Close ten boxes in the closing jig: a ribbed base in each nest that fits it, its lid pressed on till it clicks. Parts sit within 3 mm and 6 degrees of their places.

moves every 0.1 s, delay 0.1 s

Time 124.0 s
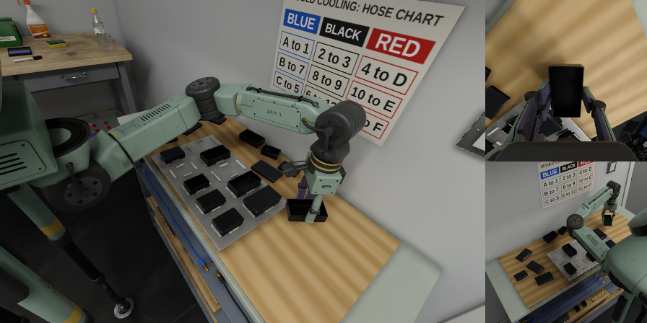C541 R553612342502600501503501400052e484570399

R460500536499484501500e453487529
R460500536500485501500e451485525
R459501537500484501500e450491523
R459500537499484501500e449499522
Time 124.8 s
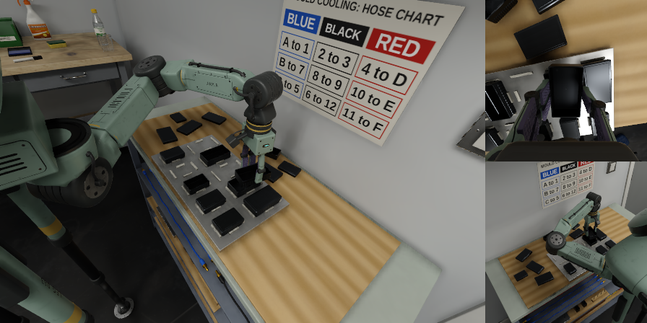C541 R519612374501600500547500412052e443567421

R465505532500489501500
R472507525500493501500
R484507515
R494506506
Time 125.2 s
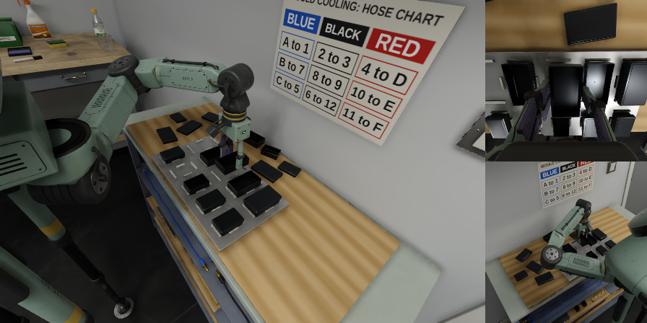C541 R505614387501600500561499421052e424570424

R499503501
R500502500
hold
hold
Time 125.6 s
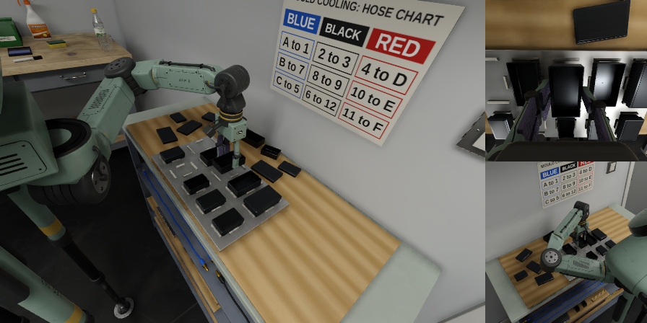C541 R503616389500600500562500421052e422571424

hold
R500505500
R500510500
R501514500
R501514500
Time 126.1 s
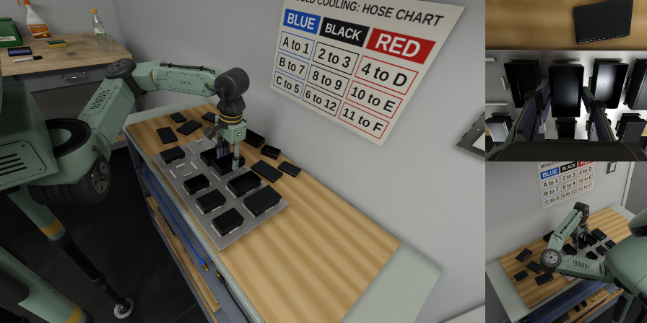C541 R503618389500600500562500421052e422572425

R500513500
R500511500
R500507500
R500503500
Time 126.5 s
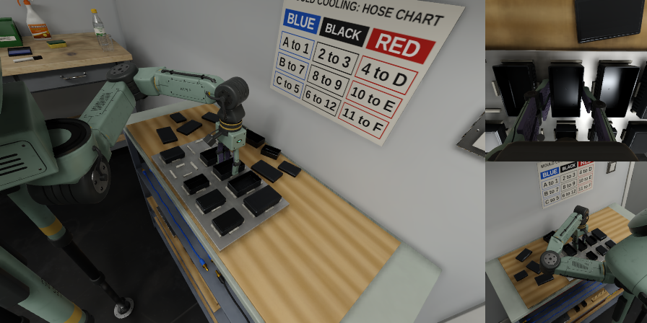C541 R504623389500600500562500421052e422575425

hold
hold
R500503500500500500515
R500503500500500500512
hold
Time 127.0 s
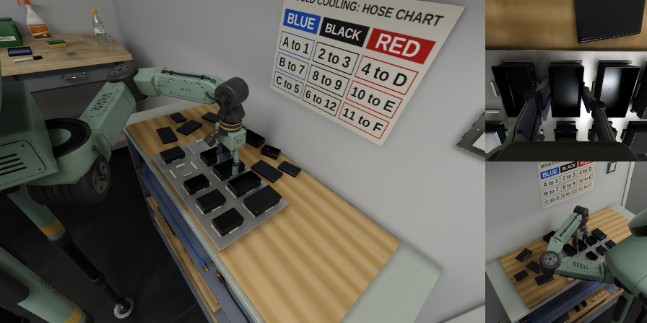C541 R504623389500600500562500421052e422575425

hold
hold
hold
R500493500e499493499
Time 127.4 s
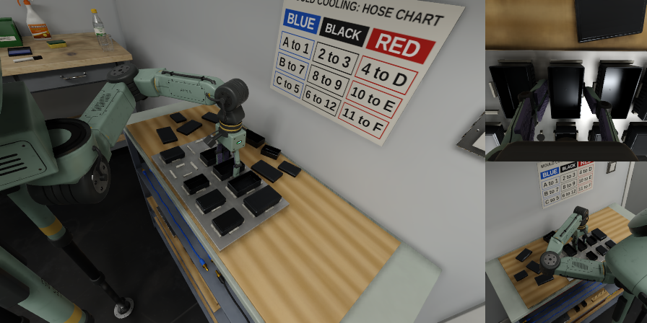C541 R503624389500600500562500421064e422576425

R500482500e500488498
R503477509500507500500e502491498
R509481524500520500500e502488497
R514488535500529500500e501490498
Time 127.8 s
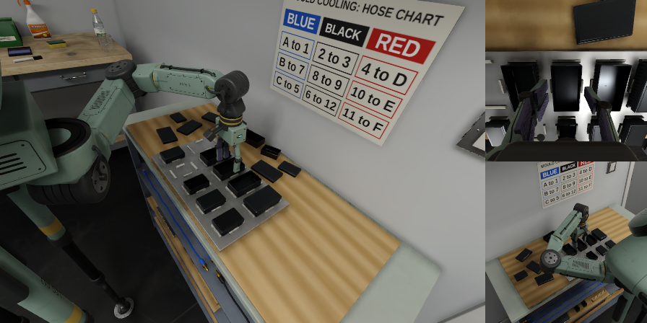C541 R504618390501600500559500419064e422572425

R516493541501533500500e506499500
R517498542501534500500e509504501
R517500543501535500500e509496499
R517500543501534500500e510496499
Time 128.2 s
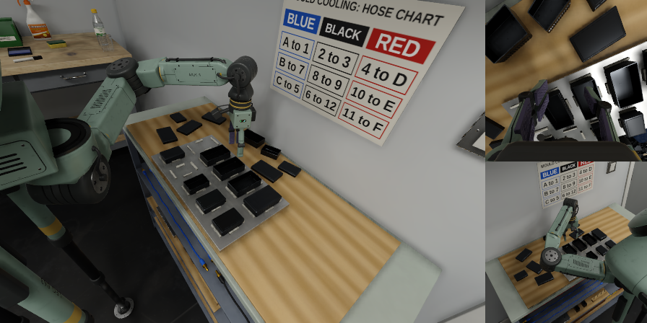C541 R511614406500600500517500401064e424571425

R517500542501534500500e513502500
R517501543501534499500e516508501
R517502543501534499500e519509501
R515505540501531500500e519507500
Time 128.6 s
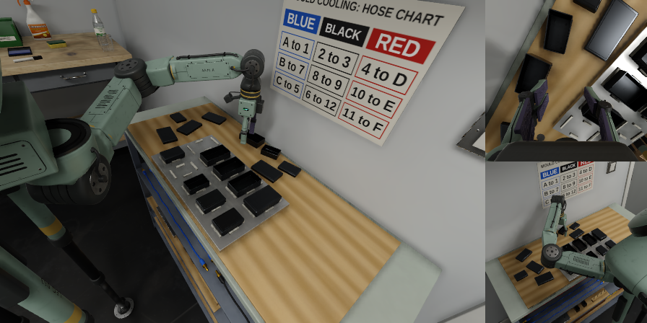C541 R518614424500600499467500406064e430571424

R513509534501524500500e518507500
R510510525501516499500e512506500
R506508513501508499500
R502505503
